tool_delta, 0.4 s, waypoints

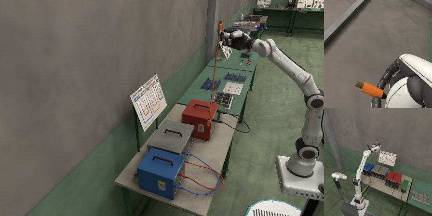R 314 341 1400, -98 -18 6, 5 7 100, 6, tips 25 46 154, 25 84 155, 9 64 89, -14 61 79, -31 59 72. Base. Camera 1318, -1 52 85, 100 3 0

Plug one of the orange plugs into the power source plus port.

R500501500500500500494t503520491i504481490m500500500r500500500l501500500 B495420534
